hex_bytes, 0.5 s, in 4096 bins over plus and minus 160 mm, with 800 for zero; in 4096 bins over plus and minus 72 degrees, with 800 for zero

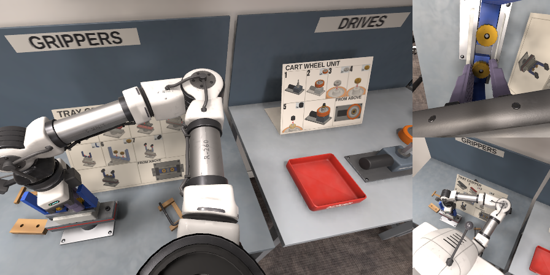R -342 482 210, 0 100 0, -50 0 86, 24. Base. Camera 624, 0 74 68, 100 0 0

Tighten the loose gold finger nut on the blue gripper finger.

800800800800800800A4B800800800
